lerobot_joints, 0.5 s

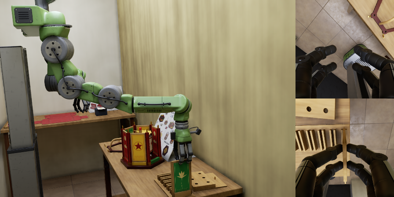R joints 20 16 44 27 147 106 -143, 565 -371 176, 0 0 -100, 0 -100 0, 2, tips 18 -9 147, 18 10 147, -18 9 147, -18 -9 146. L joints 70 -17 80 44 129 136 -167, 223 591 287, -1 0 -100, 71 -71 0, 30, tips 18 23 147, 18 -23 147, -18 -23 147, -18 23 147. Torso joints 846. Base. Camera 54 -1531 642, 30 94 -14, 95 -31 -6
{"right_j1.pos": 19.8, "right_j2.pos": 16.2, "right_j3.pos": 44.2, "right_j4.pos": 26.9, "right_j5.pos": 146.7, "right_j6.pos": 105.6, "right_j7.pos": -143.0, "right_grip.pos": 2, "right_thumb_x.pos": 18.3, "right_thumb_y.pos": -8.8, "right_thumb_z.pos": 146.5, "right_index_x.pos": 18.4, "right_index_y.pos": 9.5, "right_index_z.pos": 146.5, "right_middle_x.pos": -18.4, "right_middle_y.pos": 9.2, "right_middle_z.pos": 146.6, "right_ring_x.pos": -18.4, "right_ring_y.pos": -9.4, "right_ring_z.pos": 146.1, "left_j1.pos": 70.2, "left_j2.pos": -17.2, "left_j3.pos": 79.7, "left_j4.pos": 44.2, "left_j5.pos": 128.6, "left_j6.pos": 136.3, "left_j7.pos": -166.6, "left_grip.pos": 24, "left_thumb_x.pos": 18.4, "left_thumb_y.pos": 23.1, "left_thumb_z.pos": 146.9, "left_index_x.pos": 18.4, "left_index_y.pos": -22.8, "left_index_z.pos": 146.6, "left_middle_x.pos": -18.4, "left_middle_y.pos": -22.8, "left_middle_z.pos": 146.6, "left_ring_x.pos": -18.4, "left_ring_y.pos": 22.8, "left_ring_z.pos": 146.6, "t1.pos": 846.2, "forward.pos": 0.0, "left.pos": 0.0, "turn_left.pos": 0.0}

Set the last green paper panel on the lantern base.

{"right_j1.pos": 19.7, "right_j2.pos": 14.3, "right_j3.pos": 50.4, "right_j4.pos": 27.3, "right_j5.pos": 143.4, "right_j6.pos": 112.3, "right_j7.pos": -146.2, "right_grip.pos": 0, "right_thumb_x.pos": 18.3, "right_thumb_y.pos": 5.5, "right_thumb_z.pos": 139.4, "right_index_x.pos": 18.4, "right_index_y.pos": -11.5, "right_index_z.pos": 135.9, "right_middle_x.pos": -18.4, "right_middle_y.pos": -12.8, "right_middle_z.pos": 136.6, "right_ring_x.pos": -18.4, "right_ring_y.pos": 8.3, "right_ring_z.pos": 136.5, "left_j1.pos": 70.2, "left_j2.pos": -17.2, "left_j3.pos": 79.7, "left_j4.pos": 44.2, "left_j5.pos": 128.6, "left_j6.pos": 136.3, "left_j7.pos": -166.7, "left_grip.pos": 24, "left_thumb_x.pos": 18.4, "left_thumb_y.pos": 23.0, "left_thumb_z.pos": 147.1, "left_index_x.pos": 18.4, "left_index_y.pos": -23.2, "left_index_z.pos": 146.3, "left_middle_x.pos": -18.4, "left_middle_y.pos": -23.2, "left_middle_z.pos": 146.3, "left_ring_x.pos": -18.4, "left_ring_y.pos": 23.2, "left_ring_z.pos": 146.3, "t1.pos": 846.3, "forward.pos": 0.1, "left.pos": 0.0, "turn_left.pos": 0.0}
